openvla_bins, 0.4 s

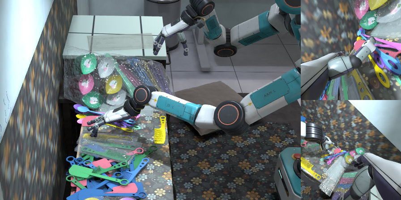R 76 -180 1889, -3 84 54, -100 -1 -4, 93, tips 15 -10 122, 21 103 119, 4 105 123, -13 105 119, -28 101 98. L -141 132 1827, -15 91 39, 97 21 -12, 66, tips 113 -42 50, 27 -140 92, 4 -106 123, -13 -114 115, -38 -121 81. Camera 1110, 3 -84 -54

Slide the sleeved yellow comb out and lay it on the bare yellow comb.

128 128 128 128 128 128 255 128 128 128 128 128 128 128 128 128 128 128 128 128 128 128 119 117 127 128 128 128 178 128 128 128 128 128 128 127 125 127 128 128 128 128 128 128
